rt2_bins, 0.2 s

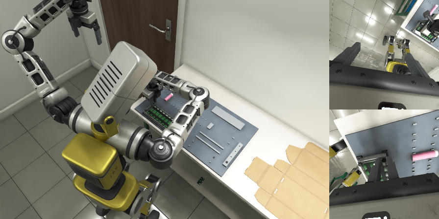R 428 16 55, 0 0 -100, 96 -27 0, 16. L 344 283 448, 0 0 -100, 0 -100 0, 110. Base. Camera -282 -384 1076, 54 25 -80, 44 -90 2

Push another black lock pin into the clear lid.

0 128 128 129 128 128 128 219 128 128 128 128 128 128 0 128 128 128
